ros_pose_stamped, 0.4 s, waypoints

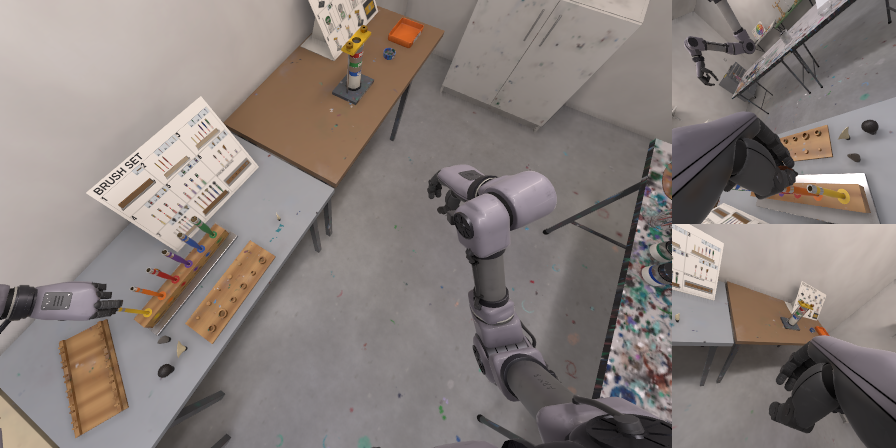R 440 -311 1120, 0 1 -100, 100 0 0, 24, tips 15 27 124, 22 66 125, 5 66 125, -11 40 66, -27 38 60. L 404 496 1008, 15 -3 -99, 26 97 1, 2, tips 15 -38 124, 21 -54 125, 5 -56 125, -12 -42 56, -28 -40 51. Base. Head -14 68. Camera 216 -13 1685, 37 -9 -93, -23 -97 0
right_pose: {position: {x: 0.4404, y: -0.3108, z: 1.1196}, orientation: {x: -0.707, y: -0.708, z: -0.002, w: 0.003}}
right_gripper: {position: 0.0235}
right_thumb: {thumb_x: 0.0151, thumb_y: 0.0273, thumb_z: 0.1240}
right_index: {index_x: 0.0222, index_y: 0.0658, index_z: 0.1250}
right_middle: {middle_x: 0.0050, middle_y: 0.0659, middle_z: 0.1251}
right_ring: {ring_x: -0.0113, ring_y: 0.0398, ring_z: 0.0655}
right_little: {little_x: -0.0271, little_y: 0.0379, little_z: 0.0596}
left_pose: {position: {x: 0.4039, y: 0.4962, z: 1.0078}, orientation: {x: 0.132, y: 0.988, z: -0.006, w: 0.077}}
left_gripper: {position: 0.0024}
left_thumb: {thumb_x: 0.0149, thumb_y: -0.0377, thumb_z: 0.1240}
left_index: {index_x: 0.0211, index_y: -0.0543, index_z: 0.1253}
left_middle: {middle_x: 0.0050, middle_y: -0.0560, middle_z: 0.1251}
left_ring: {ring_x: -0.0117, ring_y: -0.0423, ring_z: 0.0560}
left_little: {little_x: -0.0278, little_y: -0.0405, little_z: 0.0507}
base: {forward: 0.0000, left: 0.0000, turn_left: 0.000}
head: {pan: -0.236, tilt: 1.182}

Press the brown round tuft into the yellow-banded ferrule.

right_pose: {position: {x: 0.4403, y: -0.3109, z: 1.1197}, orientation: {x: -0.707, y: -0.707, z: -0.002, w: 0.003}}
right_gripper: {position: 0.0239}
right_thumb: {thumb_x: 0.0151, thumb_y: 0.0265, thumb_z: 0.1240}
right_index: {index_x: 0.0226, index_y: 0.0656, index_z: 0.1249}
right_middle: {middle_x: 0.0050, middle_y: 0.0664, middle_z: 0.1250}
right_ring: {ring_x: -0.0114, ring_y: 0.0397, ring_z: 0.0652}
right_little: {little_x: -0.0274, little_y: 0.0380, little_z: 0.0591}
left_pose: {position: {x: 0.4061, y: 0.5169, z: 1.0020}, orientation: {x: 0.132, y: 0.988, z: -0.005, w: 0.076}}
left_gripper: {position: 0.0000}
left_thumb: {thumb_x: 0.0165, thumb_y: -0.0523, thumb_z: 0.1188}
left_index: {index_x: 0.0206, index_y: -0.0478, index_z: 0.1229}
left_middle: {middle_x: 0.0050, middle_y: -0.0488, middle_z: 0.1218}
left_ring: {ring_x: -0.0116, ring_y: -0.0424, ring_z: 0.0559}
left_little: {little_x: -0.0274, little_y: -0.0398, little_z: 0.0514}
